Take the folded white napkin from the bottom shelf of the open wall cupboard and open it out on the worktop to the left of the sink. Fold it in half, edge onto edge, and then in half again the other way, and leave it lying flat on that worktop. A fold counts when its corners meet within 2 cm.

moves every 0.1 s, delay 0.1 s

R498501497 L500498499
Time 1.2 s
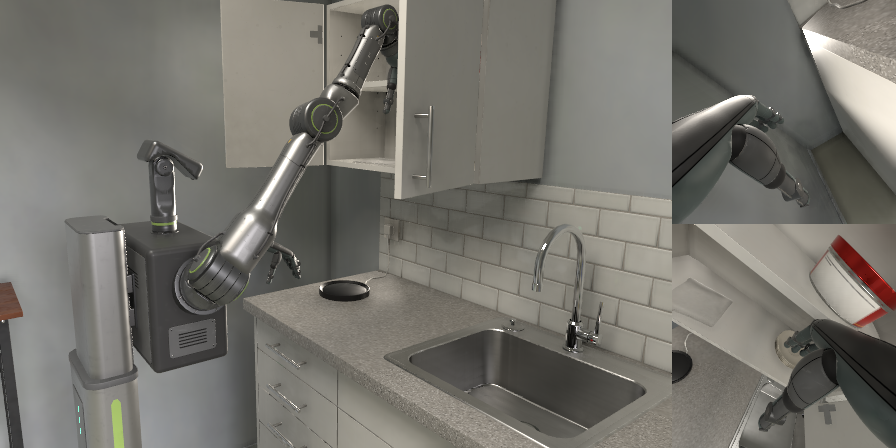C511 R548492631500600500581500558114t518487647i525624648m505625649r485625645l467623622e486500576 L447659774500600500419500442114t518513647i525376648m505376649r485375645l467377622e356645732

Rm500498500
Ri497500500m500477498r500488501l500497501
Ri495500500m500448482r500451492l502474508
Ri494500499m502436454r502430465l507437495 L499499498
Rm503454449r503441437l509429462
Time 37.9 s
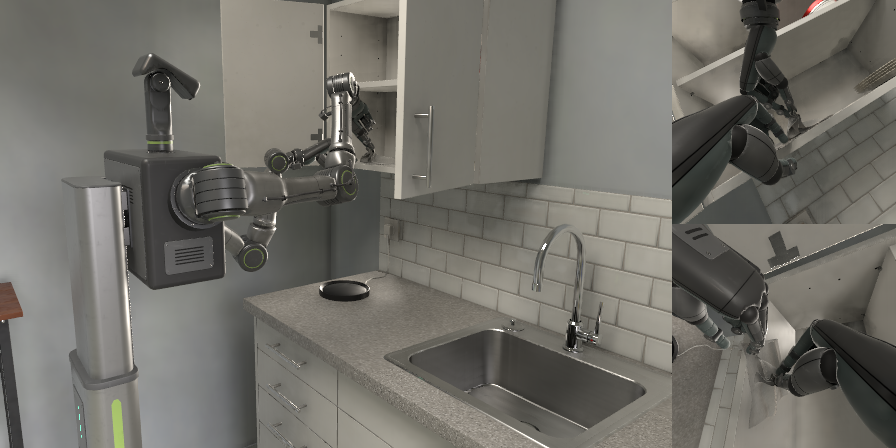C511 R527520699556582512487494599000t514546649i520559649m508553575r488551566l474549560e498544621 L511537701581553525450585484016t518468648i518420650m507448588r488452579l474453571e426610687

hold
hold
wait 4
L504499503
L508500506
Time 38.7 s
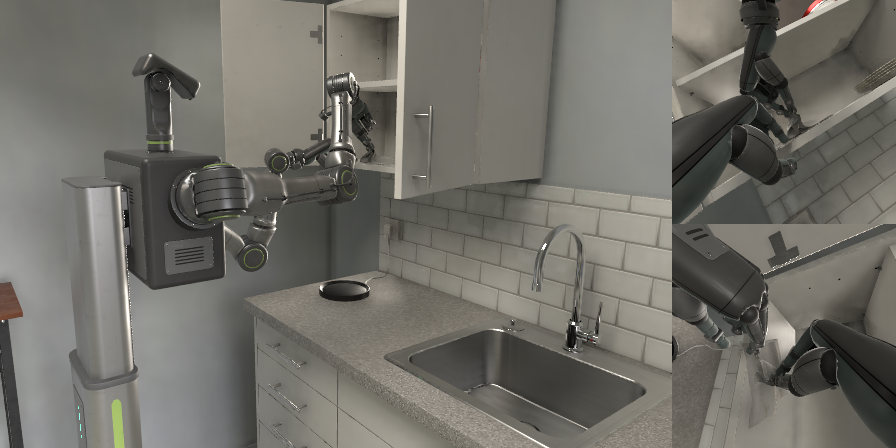C511 R527520699556582512487494599000t514546649i520559649m508553575r488551566l474549560e498544621 L511537701581553525450585484016t518468648i518420650m507448588r488452579l474453571e426610687

L509502507
L506504505
hold
L501502499
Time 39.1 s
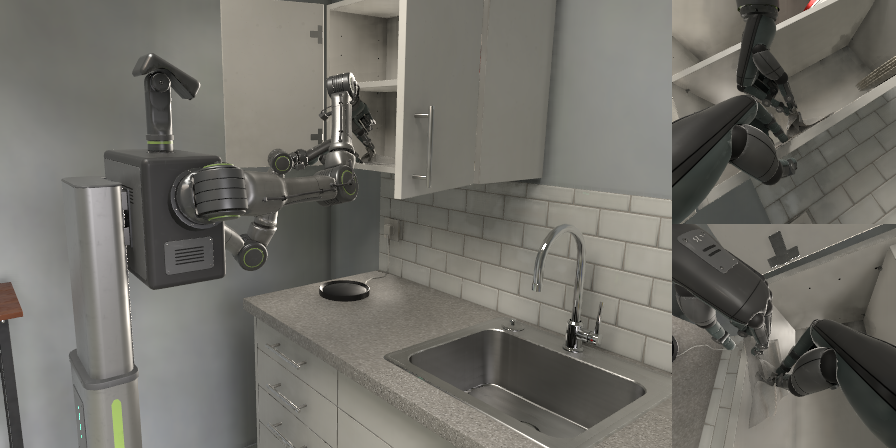C511 R527520699556582512487494599000t514546649i520559649m508553575r488551566l474549560e498544621 L514538703581553525450585484017t518468648i518419650m507448588r488452579l474453571e425610689

Li500502499
Li500503499
L500501499
Li500504499
hold
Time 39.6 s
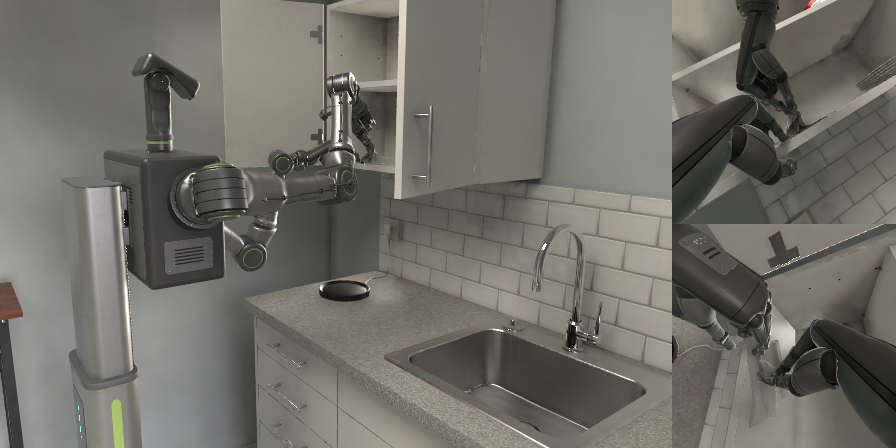C511 R527520699556582512487494599000t514546649i520559649m508553575r488551566l474549560e498545621 L514538703581552525450585484017t518468648i518418649m507448588r488452579l474453571e425610688

Li500505499
L499501498
L497501496i500506499
L494501495
L493500494i500507499
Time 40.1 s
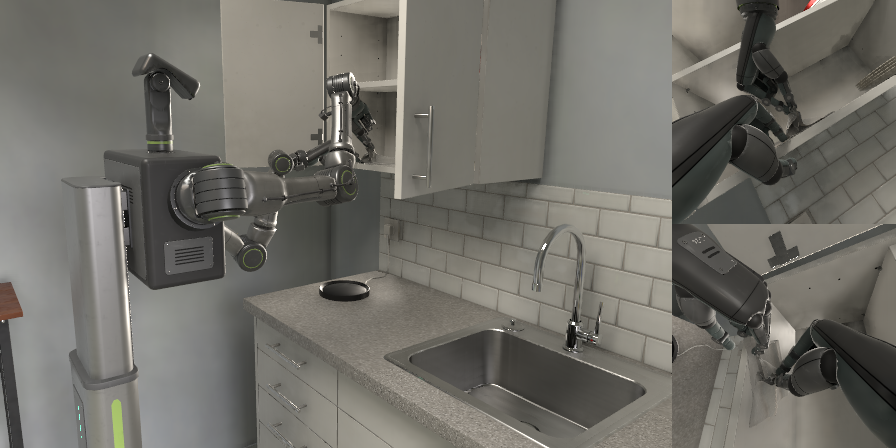C511 R527520699556582512487494599000t514546649i520559649m508553575r488551566l474549560e498545621 L514538703581552525450585484017t518468648i518418649m507448588r488452579l474453571e425610688

L493500494i500508499
Li501508499
Li501508499
Li501508498
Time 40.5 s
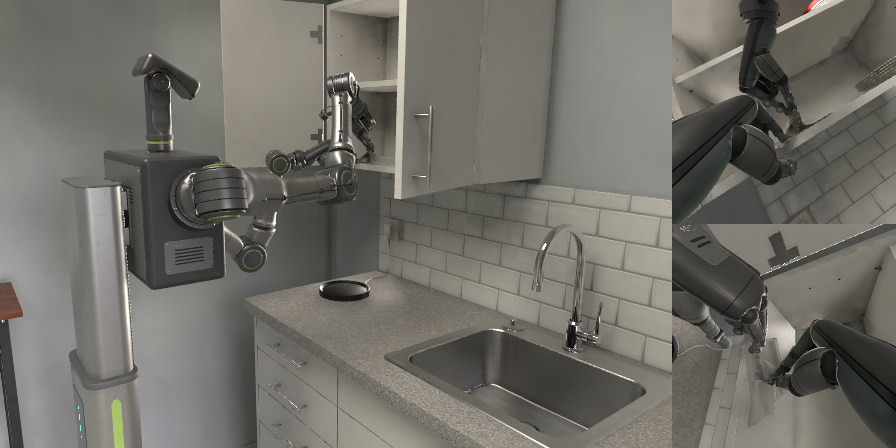C511 R527520699556582512487494599000t514546649i520559649m508553575r488551566l474549560e498544621 L512538702581552525450585484017t518468648i517418650m507448588r488452579l474453571e425611688

Li501508498
hold
hold
Li500505499
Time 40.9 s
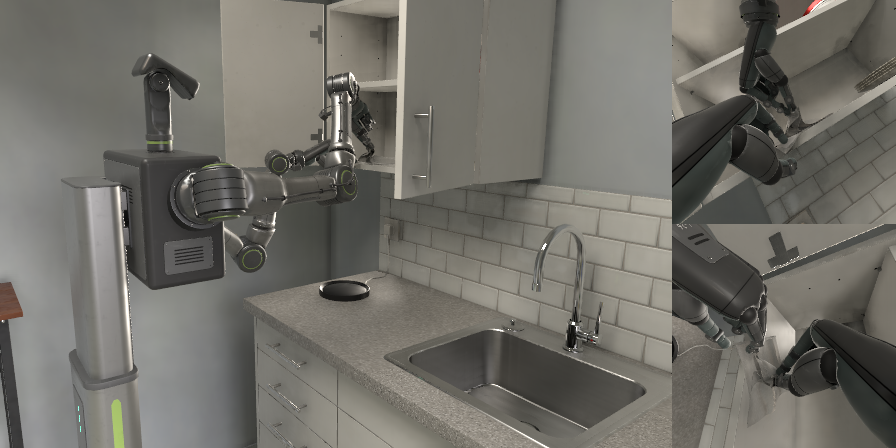C511 R527520699556582512487494599000t514546649i520559649m508553575r488551566l474549560e498544621 L512538702582552525450585484015t518468648i518422649m507448588r488452579l474453571e425611688

hold
Li500505500
hold
Li501504500
hold
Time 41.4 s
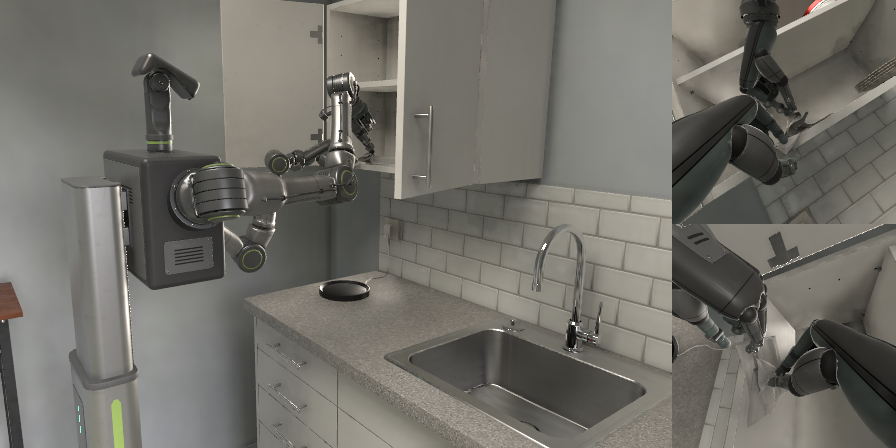C511 R527520699556582512487494599000t514546649i520559649m508553575r488551566l474549560e498544621 L511538702582552525451585484015t518468648i518422649m507448588r488452579l474453571e425611688

R500499499
L502498499t500496500i500502499
L503494498
L504492498t500496500i500501500
L504491498t500497500i500499500
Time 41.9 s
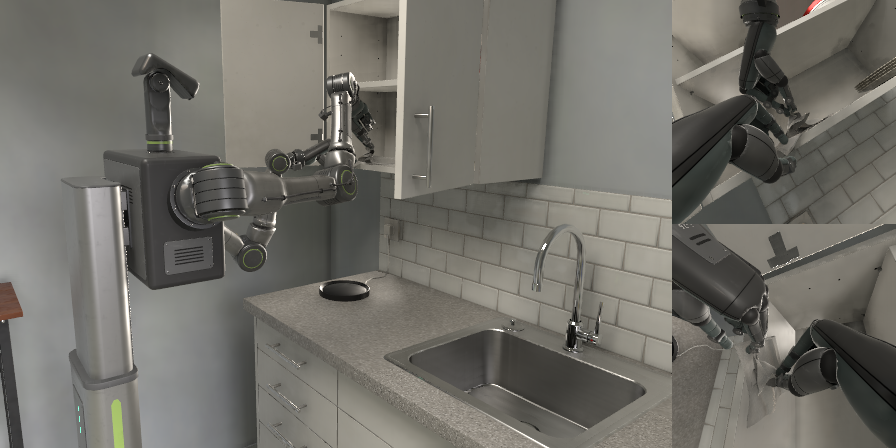C511 R527520699556582512487494599000t514546649i520559649m508553575r488551566l474549560e498544621 L512537702581552525450585484011t518465648i518423649m507448588r488452579l474453571e425610688

L503492498t500497500
L501492498t500497500
L501494498t500497500i499499500
Lt500497500
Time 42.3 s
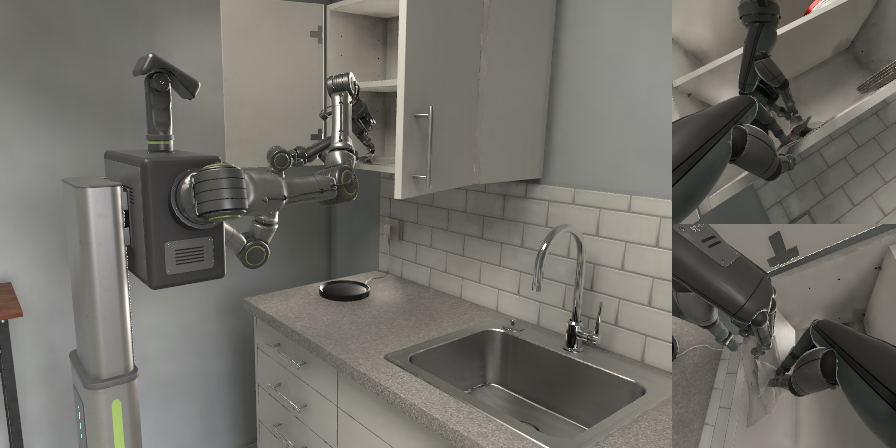C511 R527520699556582512487494599000t514546649i520559649m508553575r488551566l474549560e498544621 L513535702581553525450585484008t518461648i519422649m507448588r488452579l474453571e427608689

Lt500497500
Lt500497500i500499500
L497496497t500497500
L494493496t500497500
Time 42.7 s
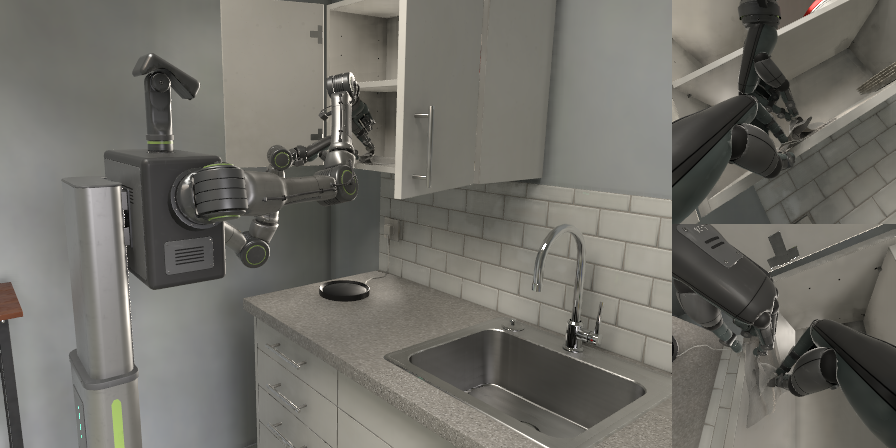C511 R527520699556582512487494599000t514546649i520559649m508553575r488551566l474549560e498544621 L513535702581553525450585484005t518458648i518422649m507448588r488452579l474453571e427607689

L489492494t500497500i500499500
L486492492t499497500
L488495493t499497500
L493496495t499497500i499499500
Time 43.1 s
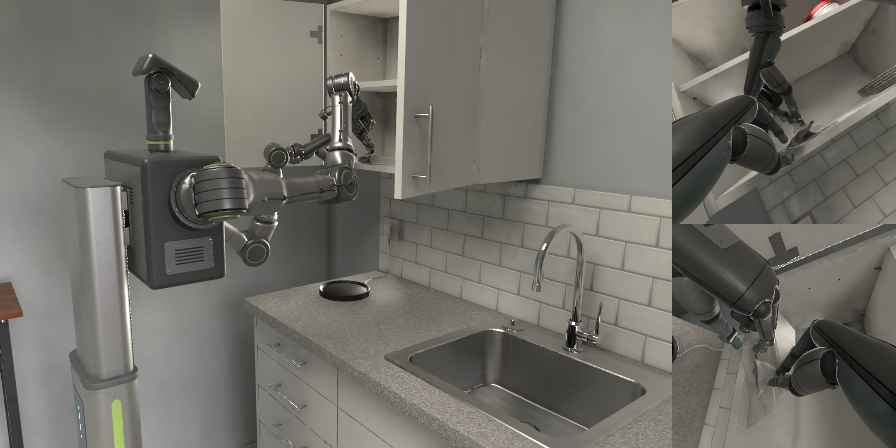C511 R527520699556582512487494599000t514546649i520559649m508553575r488551566l474549560e498544621 L510533700581552525450585484002t518454648i518421649m507448588r488452579l474453571e427606690

Lt500497500
Lt500497500
L500499498t500497500
Lt500497500
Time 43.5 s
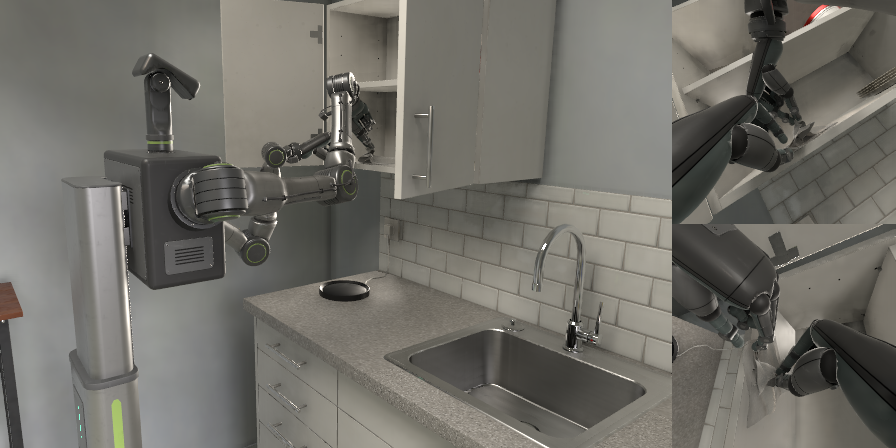C511 R527520699556582512487494599000t514546649i520559649m508553575r488551566l474549560e498544621 L509532700581553525450585484000t518451648i518421649m507448588r488452579l474453571e427606691

Lt500497500
Lt500496500
Lt501494498i501506499m500500499r500500499
Lt502484493i503517495m500500496r500500497l501500497
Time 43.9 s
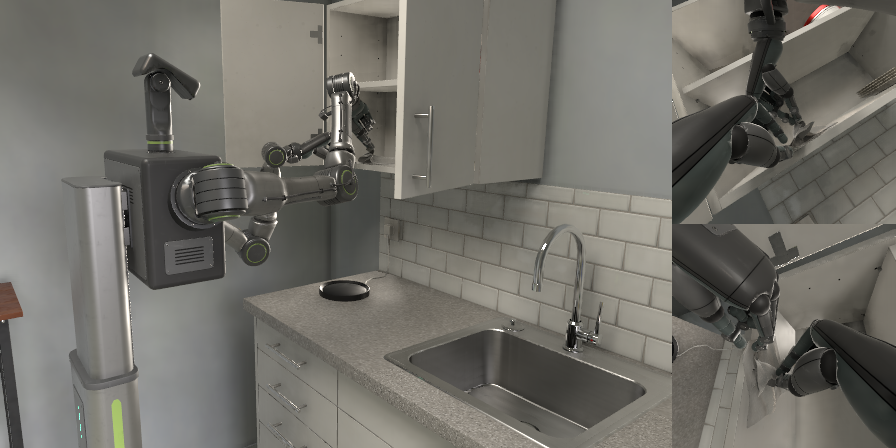C511 R527520699556582512487494599000t514546649i520559649m508553575r488551566l474549560e498544621 L509532700581553525450585484000t518447648i518421649m507448588r488452579l474453571e427606691

Lt500501501i500500501m500500501r500499500l501500500
Lt499503501i499497501m500500501r500500501
Lt500493497i500508498m500500499r500500499l500500499
L501499499t501492496i501511497m500500498r500500498l500500499
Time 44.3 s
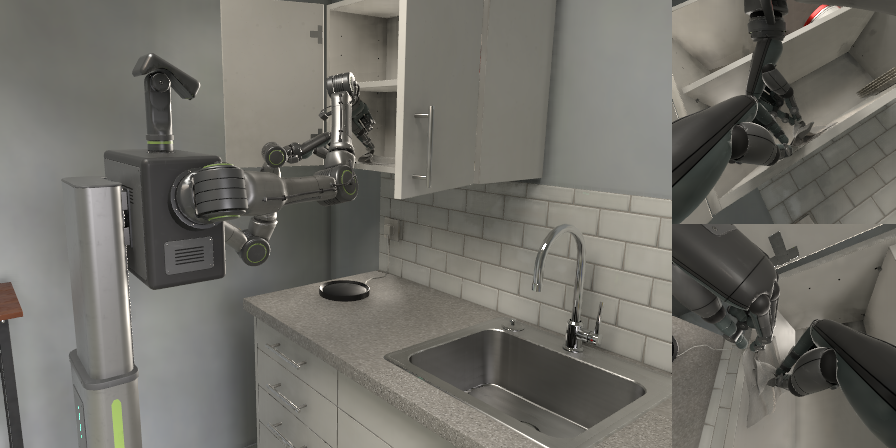C511 R527520699556582512487494599000t514546649i520559649m508553575r488551566l474549560e498544621 L509532700581553525450585484000t518445647i518424649m507448588r488452578l475453570e427606691

L505499500t500502499i501507499m500500499r500500499
L509500502t500512501i501504501m500500502r500500502l500500501
L510503503t500515501i500502501l500500502
L509505503t499514502m500500502
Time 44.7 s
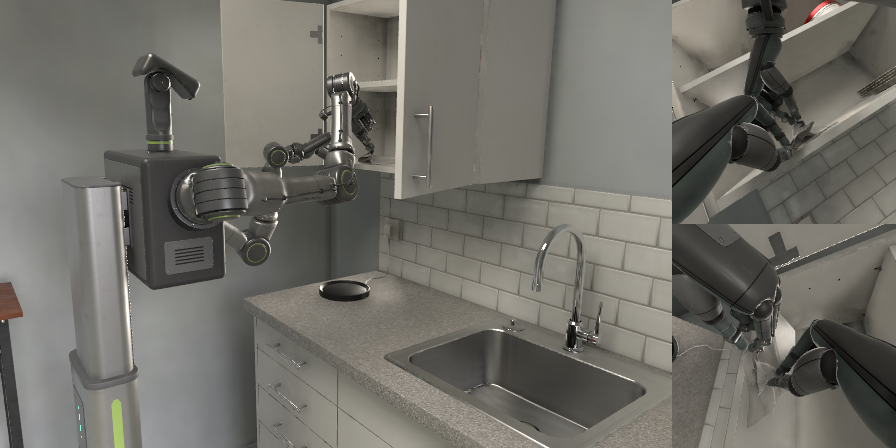C511 R527520699556582512487494599000t514546649i520559649m508553575r488551566l474549560e498544621 L511532701581553525450585484000t518450647i519430649m507448587r488452578l475453570e428606690

Lt499507501
hold
hold
hold
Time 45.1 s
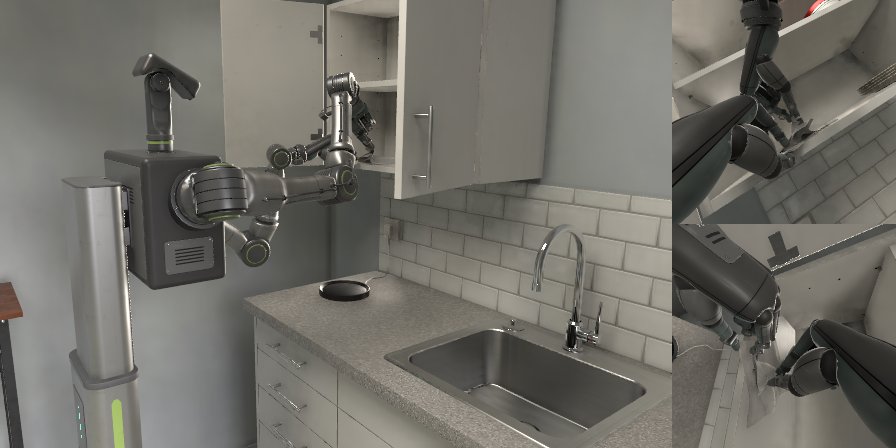C511 R527520699556582512487494599000t514546649i520559649m508553575r488551566l474549560e498544621 L513534702581553525450585484003t517460648i519430649m508448588r488452579l474453571e428607690

Lt501499500
hold
hold
hold
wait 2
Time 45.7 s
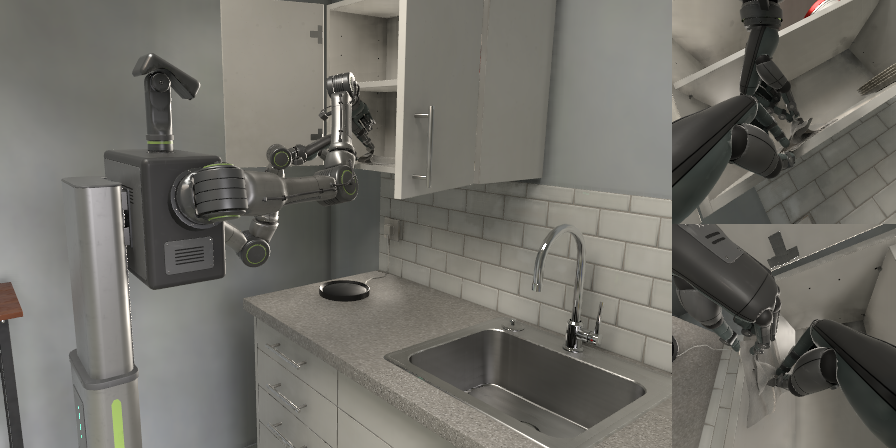C511 R527520699556582512487494599000t514546649i520559649m508553575r488551566l474549560e498544621 L513534702581553525450585484002t518459648i519430649m508448588r488452579l474453571e427607690

hold
L500498498t500497500i500502500
L500497498t499495500i500504500
L500496498t500495500
Lt500495500i501504500
Lt500495500i500504500
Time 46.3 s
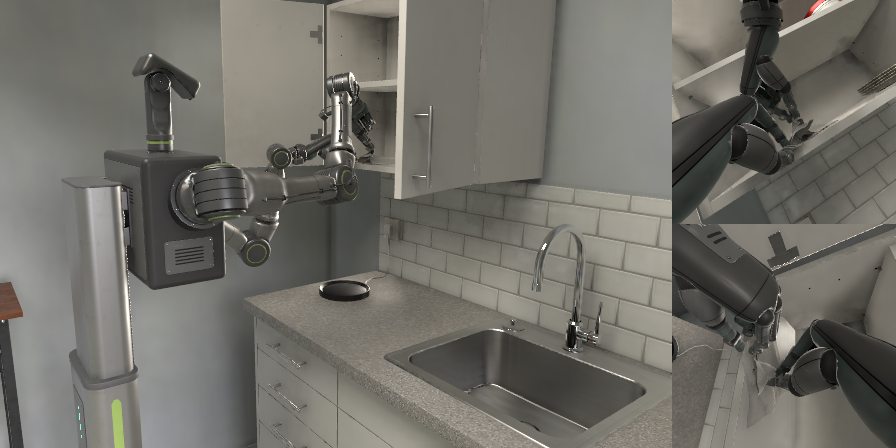C511 R527520699556582512487494599000t513546649i520559649m508553575r488551566l474549560e498544621 L513533702581553525450585484000t518454648i519433649m508448588r488452579l474453571e428606690

Lt500496500i501504500
Lt500495500i501505500
L499498498t500493499i501506499
L496495496i501507498
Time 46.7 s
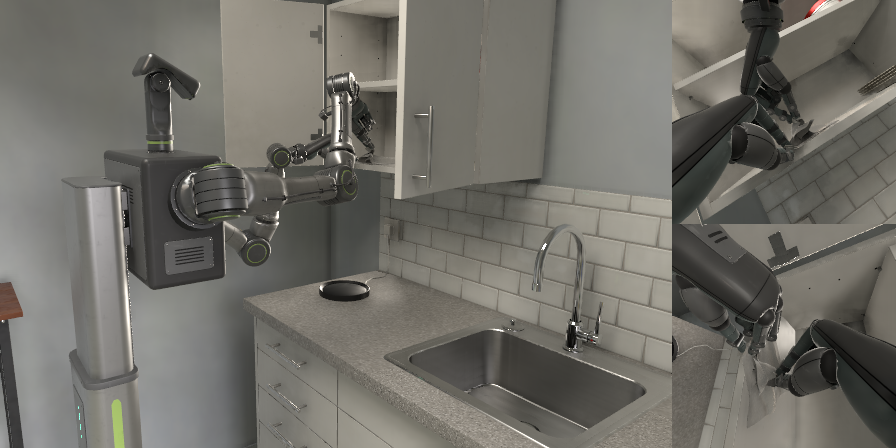C511 R527520699556582512487494599000t513546649i520559649m508553575r488551566l474549560e498544621 L513533702581553525450585484000t518452649i520435650m508448588r488452579l474453571e428606690

L492492494t501491497i501509497
L488489492t502481493i503520493m500500497r500499497l500500498
L486489491t503471487i505530487m500500496r500500496l501500497
L489492493t504467485i507533485
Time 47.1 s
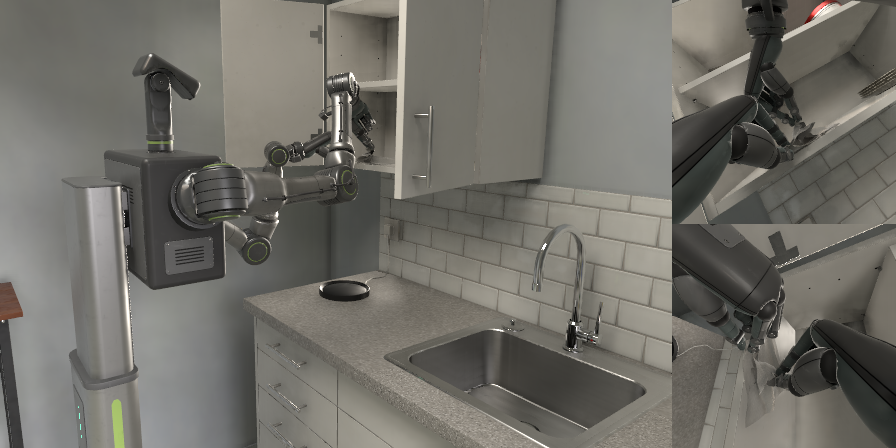C511 R527520699556582512487494599000t513546649i520559649m508553575r488551566l474549560e498544621 L511531700581552525450585484000t517452649i519436650m508448587r488452577l474453570e428605691

Lm500500496r500500497l501499497
Li506532485m500500496r500500497l501499497
Lm500500496r500500497
Lm500500496r500500497l500500497
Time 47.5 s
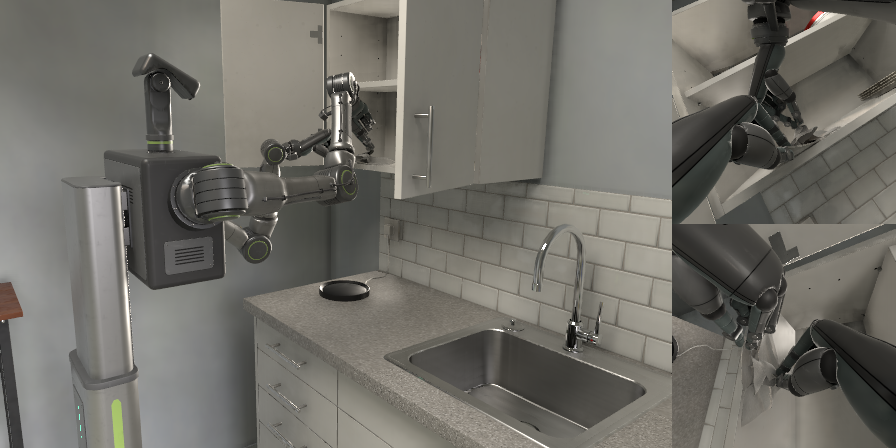C511 R527520699556582512487494599000t513546649i520559649m508553575r488551566l474549560e498544621 L509530699581553525450585484000t517452649i519436650m508448581r489452573l475452566e429604692

Lm500500496r500499497
Lr499499497l500500497
Lm500499497r499499497l500499497
hold
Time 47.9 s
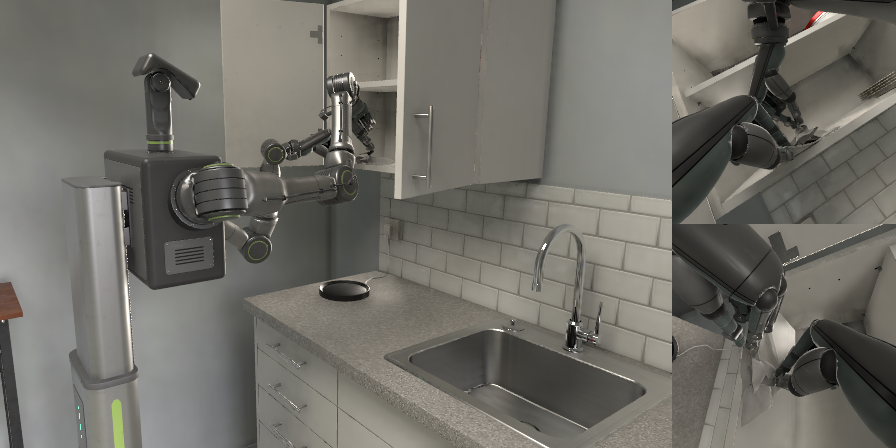C511 R527520699556582512487494599000t513546649i520559649m508553575r488551566l474549560e498544621 L509530699581553525450585484000t518452649i519436650m508448577r488451569l475452563e429604692

Lm500499498r500499498
Lm500499499r500498499l500499499
Lr500498499
R500499496 L499498498
R502496486503502506500 L498498496499501501500
R506493474506504513500 L497498495498501502500
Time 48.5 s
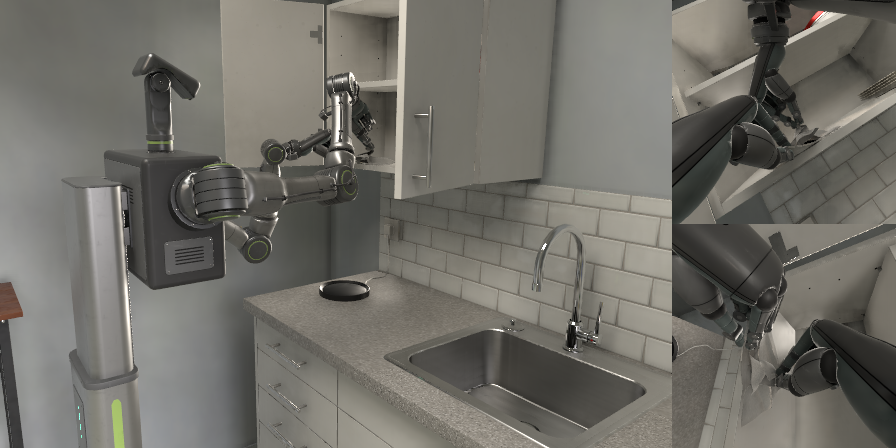C511 R527520699556582512487494599000t513546649i520559649m508553575r488551566l474549560e498544621 L509530699581553525450585484000t518452649i519436650m508446575r488449567l474451561e429604692

R509490463509505518500 L496498493496502502500
R510490457510506521500t506520493i503482492 L497497491496502502500
R510492456511506522500t507524492i504479491 L497497491495502502500
R509493457511507522500t507526490i504476489 L496497492495502503500
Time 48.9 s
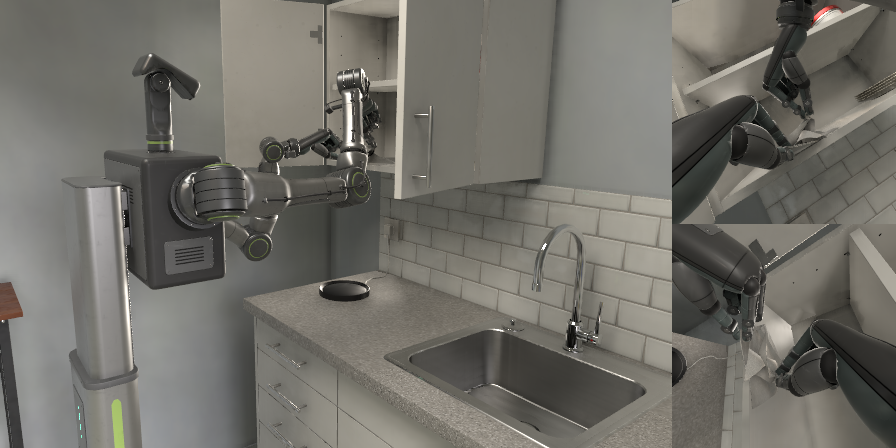C511 R529518688541589518494483598000t514546649i521559649m508553575r488551566l474549560e506545615 L508530698581555521448583481000t518452649i519436650m508446575r488449567l474451560e429602693

R508496456512507521500t507529488i504474487 L495497492495502503500
R507500455513508520500t508532487i506472486 L494497491494503503500
R506504453514509519500t509530487i505475486 L494498490494504503500
R506507453514510518500t511527488 L495498490493504503500
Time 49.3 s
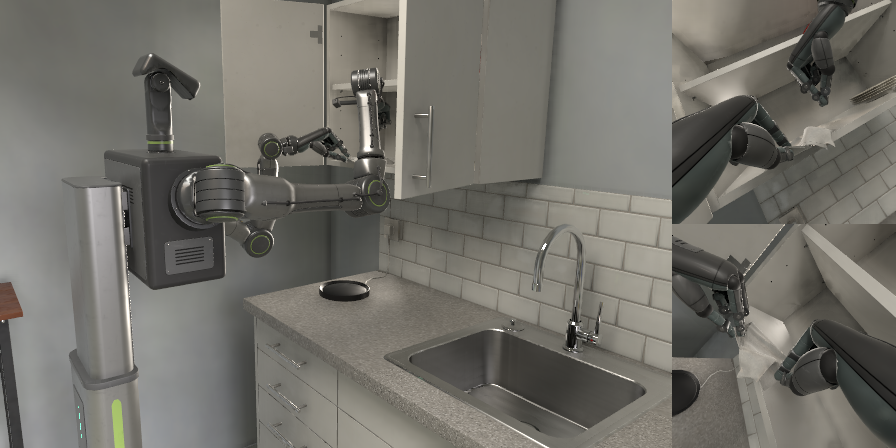C511 R531517677524593527506471595000t509552646i522551646m508553575r488551566l474549560e518549603 L507529696579558517445581478000t517452649i519436650m508446575r488449567l474451560e430600695

R505510453515510518500t511519491i503485491 L495498490493504504500
R505512453515510518500t508494503i497513505m500499503r500499502l501499502 L495498490492504504500
R505513453515510517500t508497503i498510505m500499506r500498505l501499504 L494498490493504504500
R504513455515510517500t509498502m500499506r500498505l501499505 L494499490493504503500
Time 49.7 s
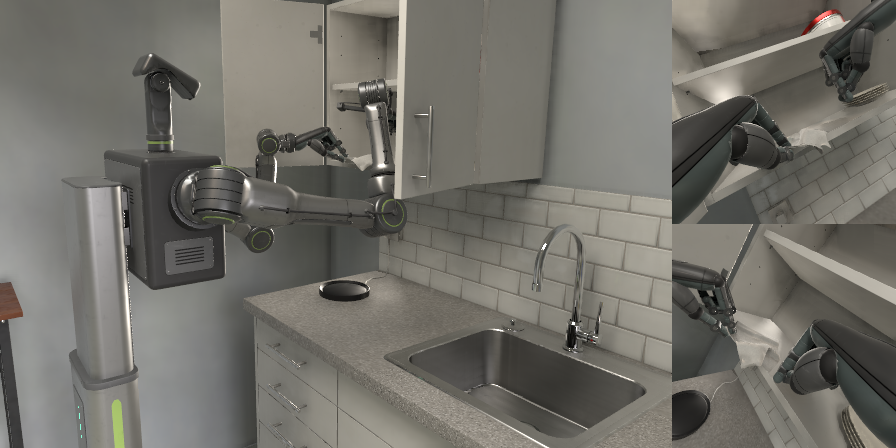C511 R532520661508590543526456586000t509558644i522546644m508553576r488551568l474549562e527559586 L505529692577563507440576474000t517452649i519436650m508446575r488449567l474451560e430596698

R502509467511507512500t511520491i503486492m500500502r500500501l500500501 L495499493495503502500
R500505481t509492503i498513504m500499503r500499503l500499502
R499501493502501503500m500499505r500499504l500499503
Rt511519492i503487493l501499504
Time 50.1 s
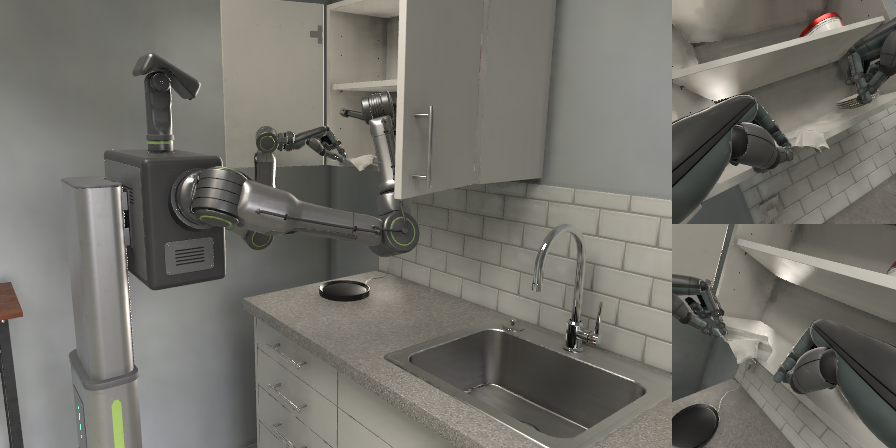C511 R533523651501585553538451578000t509558644i522547644m508552581r488549572l474548565e533568571 L504529689576565501438573472000t517452649i520436650m508446575r488449567l474451560e429594701

Ri503486493m500501498r500501498l501501499 L498499501
Rm500500496r500500497l501501497
Rt508490505i497516506m500500496r500500497
Rm500499501r500500501l500499501
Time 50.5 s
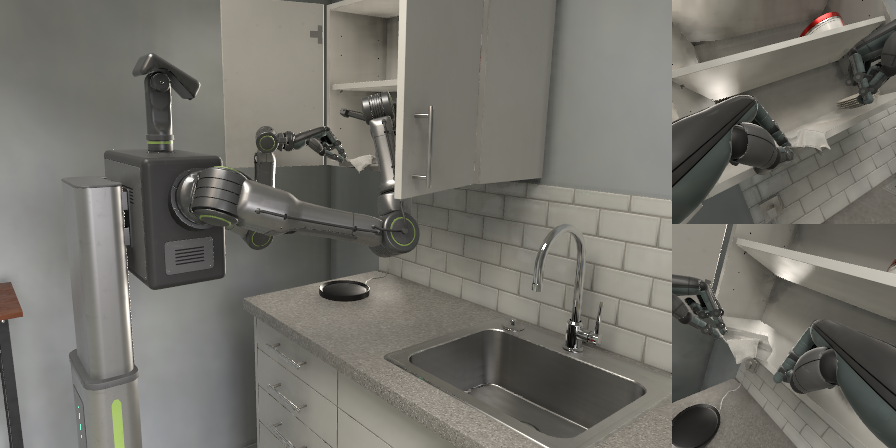C511 R533523651500585553539451578000t510560644i523545643m508553581r488549572l475548565e533568570 L504529690576565501438573472000t517452649i520436650m508446575r488449567l474451560e429594701

Rm500499504r500500504l500499504 L498498499
Rt511512496i501494497l500499503
Rt511513495i501493496m500501500r500500499l500500499
Ri501493497m500501497r500500497 L498499500
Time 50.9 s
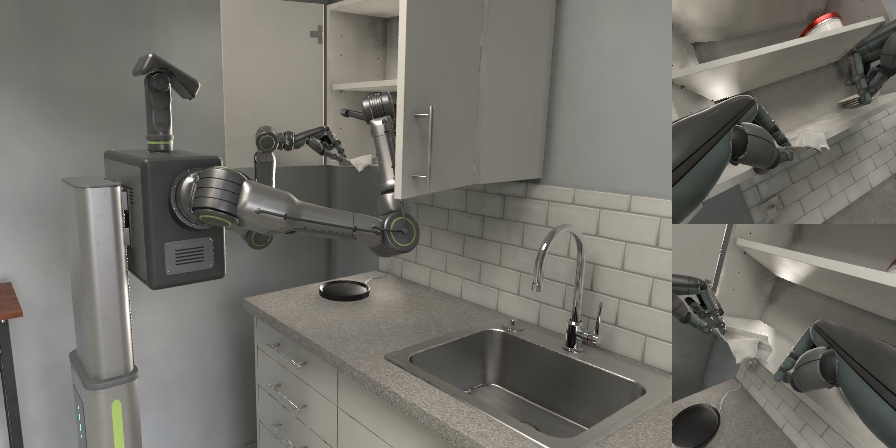C511 R533523651500585553539451578000t509559645i522547644m508552583r488549575l475547568e533568570 L504529689576565501438573472000t517452649i520436650m508446575r488449567l474451560e429594701

Rt510512495i501493497m500500497r500500497l501501497
Rt509514494i500491495m500500497r500501497l501501497
Rt507489504i496513504m500499500r500501500l501500500
Ri497514505m500499503r500500503l500499503
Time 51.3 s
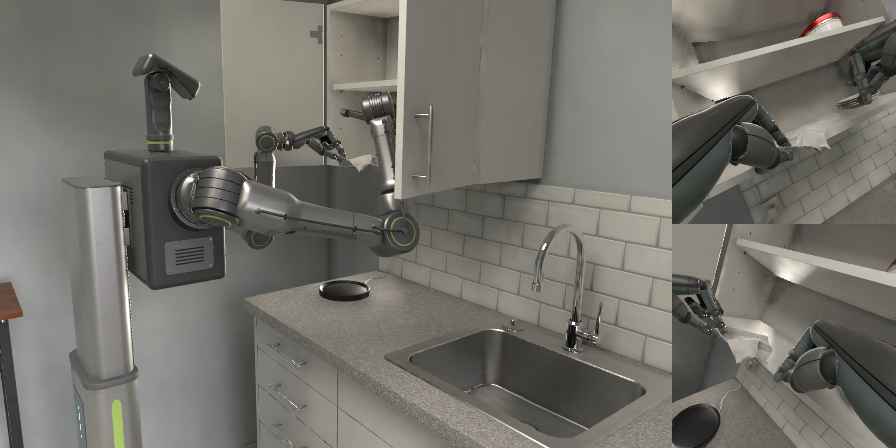C511 R533523651500585553539451578000t510560644i523546644m508553581r489549571l475548564e533568570 L504529690576565501438573472000t517452649i520436650m508446575r488449567l474451560e429594701

Rt511519491i503486492m500499504r499499505l500499504
R498506493500500503500t511517493i502488494r499500502 L496499496497501501500
R498520479500502508500t509500499i499505501m500500503r500500502l500500502 L491499488490503503500
R498534466500503514500t506480504i497525506m500500503r500500502l500500502 L486499479484504505500
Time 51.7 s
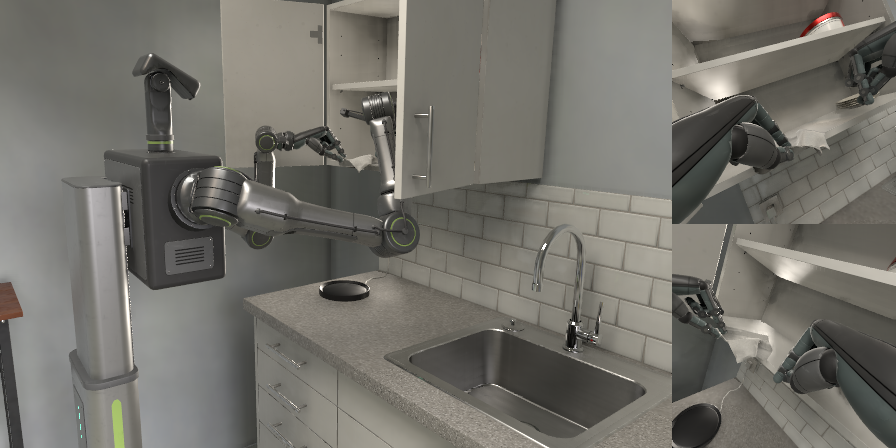C511 R533524651500585553539451578000t510560643i523545643m508552584r488548575l475547568e533568569 L503529689576565501438573472000t517452649i520436650m508446575r488449567l474451560e429594701

R498542457501504517500t505475505i495535506l500500502 L484499473481506507500
R498545454500504519500t504475505m500500503r500500502 L484501472480506508500
R498548455500504520500t506479504i497525504r500499502l501500501 L485504474479507508500
R496551460499502520500t504491501 L485509476479507508500
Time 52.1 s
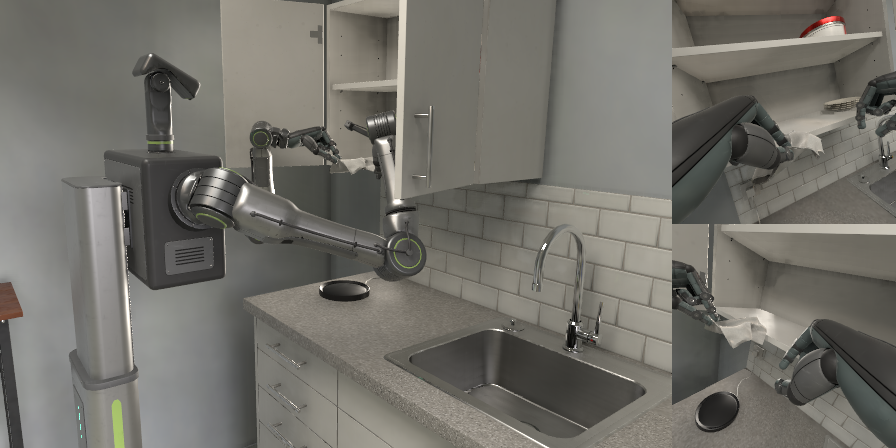C511 R532536639488583554550458576007t514539647i519575649m508552587r488548577l474547570e535577552 L499530681571568484432562462000t517451649i520436650m508446575r488449567l474451560e430590704

R495555467499500519500 L486516477480509509500
R494558474499499517500 L488523478482510511500
R493560480499498516500t501499500 L490530479483511512500
R492561484499497515500 L492535480483512512500
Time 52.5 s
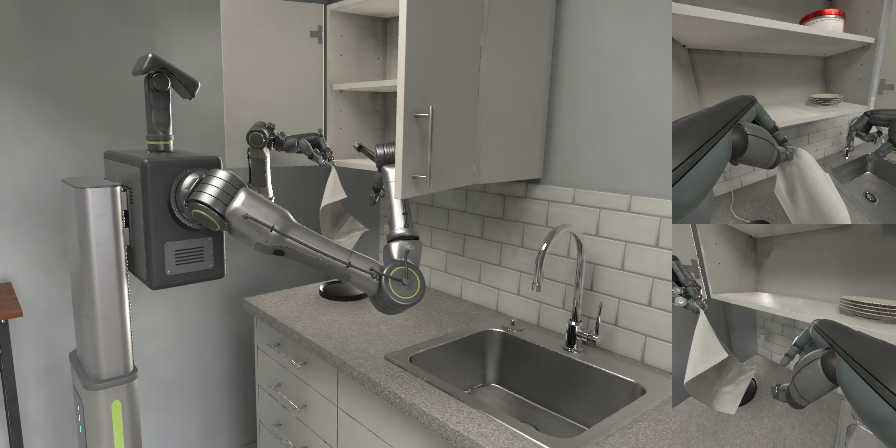C511 R530556627469579554559471576019t517530648i518582649m508552589r488548579l475547571e532589530 L494535672560569460421543456000t517451649i520436650m508446575r488449567l474451560e428590706

R492562485499497515500 L492538480483512512500
R492563486499496515500 L493539481484513511500
R492563486499497515500 L493540481484512512500
R492563486499497514500 L494534484486511510500
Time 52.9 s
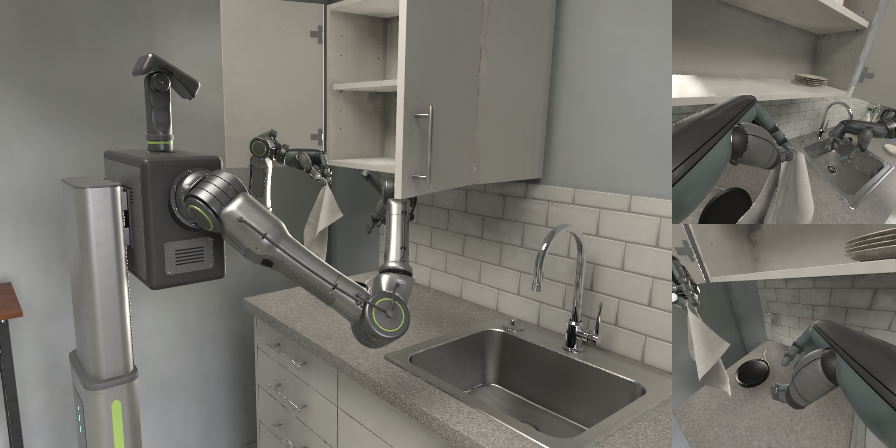C511 R527576622454573551560483578019t518530648i518582649m508552589r488548579l475547571e522604519 L492548664544567440411525462000t517451649i520436650m508446575r488449567l474451560e423598704

R492563486499497514500 L495522489
R493554488499497512500
R495534492499498508500 L497502498499501501500
R497515496 L498499500
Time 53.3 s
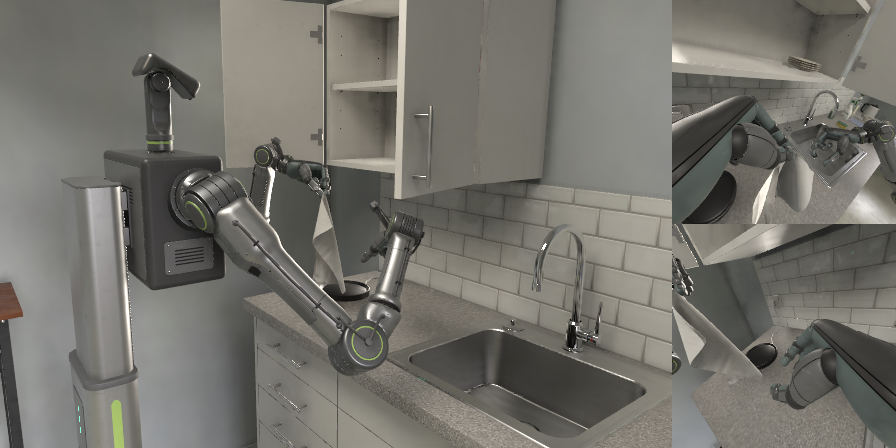C511 R525596617442565549559492580019t518530648i518582649m508552589r488548579l475547571e510616511 L490555660535563430407514467000t517451649i520436650m508446575r488449567l474451560e419606700

hold
hold
hold
hold
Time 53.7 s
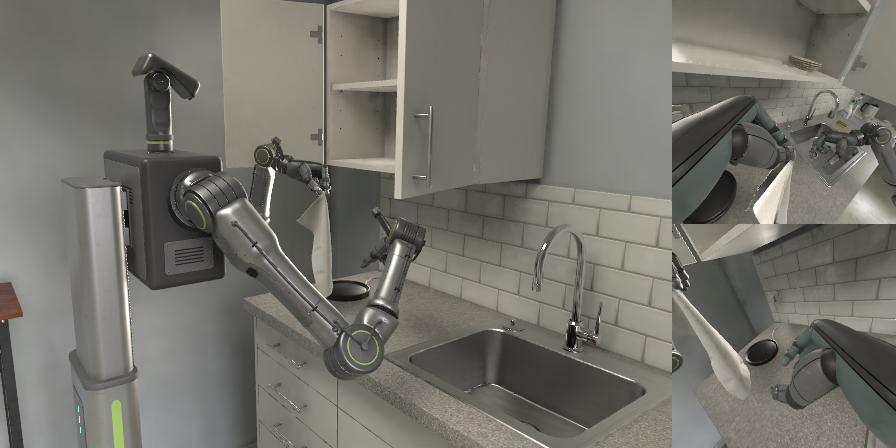C511 R525598617440564548559494581019t518530648i518582649m508552589r488548579l475547571e508618510 L490555660534563430407514467000t517451649i520436650m508446575r488449567l474451560e420606700

R498499500 L498499500
R498499501 L498500501
R497499502
L498500502
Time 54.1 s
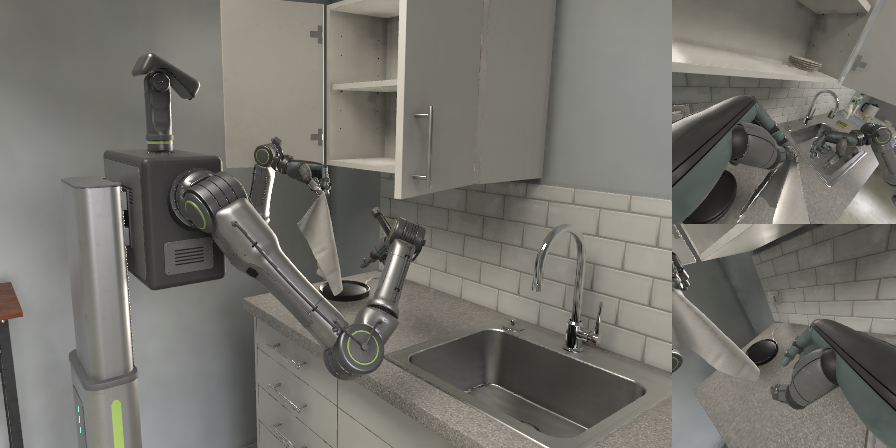C511 R524598617440564548559494581019t518530648i518582649m508552589r488548579l475547571e508618510 L490555660534563430407514467000t517451649i520436650m508446575r488449567l474451560e419606700

hold
hold
L498499500
hold
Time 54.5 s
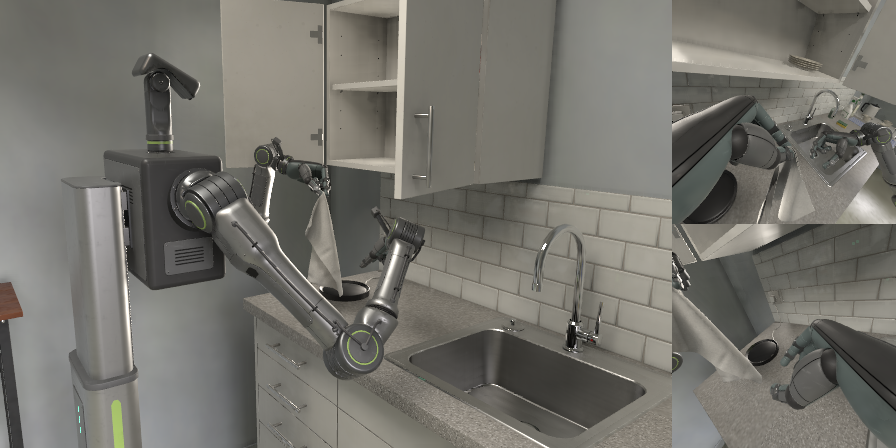C511 R524598617440564548559494581019t518530648i518582649m508552589r488548579l475547571e508618511 L490555660534563430407514467000t517451649i520436650m508446575r488449567l474451560e419606701

hold
hold
hold
hold
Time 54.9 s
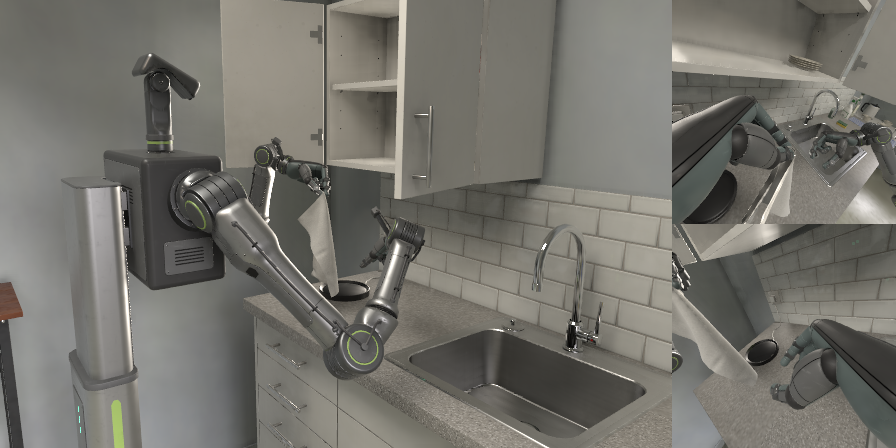C511 R524598617440564548559494581019t518530648i518582649m508552589r488548579l475547571e508618511 L490555660534563430407514467000t517451649i520436650m508446575r488449567l474451560e419606701

hold
hold
hold
hold
